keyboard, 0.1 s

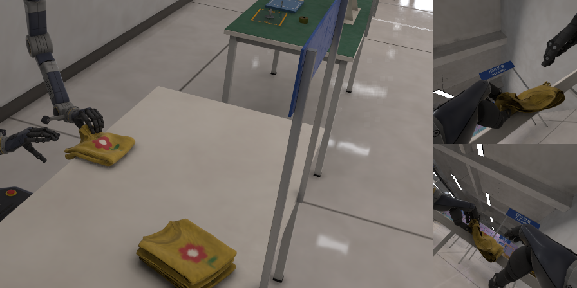R -459 1046 1679, 91 42 0, 42 -91 1, 96, tips 15 -9 124, 21 102 125, 4 102 125, -12 103 122, -28 100 105. L -332 1034 1784, 61 39 -69, -26 92 29, 4, tips 16 -41 123, 21 -61 125, 4 -60 125, -13 -56 122, -28 -56 109. Base. Camera 1051, 5 50 86, 99 -11 0

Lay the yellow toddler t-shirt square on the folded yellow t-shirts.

R> f2 w1 l1 L> x4
